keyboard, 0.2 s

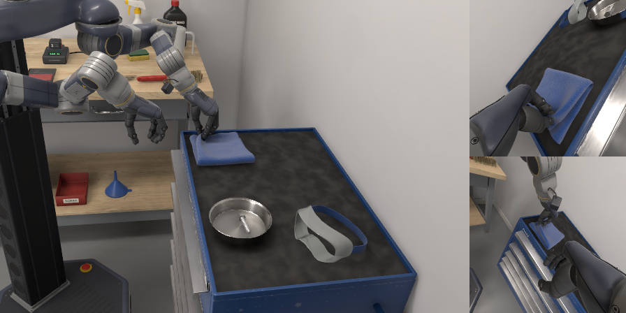R -188 612 1044, 0 100 0, 81 0 59, 29, tips 15 25 125, 21 68 125, 4 69 125, -12 69 121, -27 70 109. L -40 695 1236, -1 100 1, -97 -1 23, 0, tips 12 -38 125, 21 -52 126, 5 -55 127, -12 -47 122, -28 -49 109. Camera 740, 4 53 85, 100 -8 0

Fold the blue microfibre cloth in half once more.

L> a7 f2 s1 q5
